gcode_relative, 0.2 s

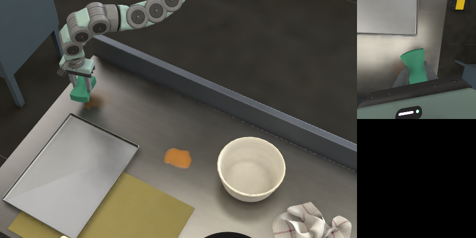R 566 -294 68, 0 0 -100, 26 -97 0, 42. Base. Camera 1470 646 1729, -48 -28 -83, -49 87 -1

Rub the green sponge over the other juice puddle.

G91 G1 X6.3 Y11.4 Z0.0 A0.0 B0.0 C0.0 S40.2
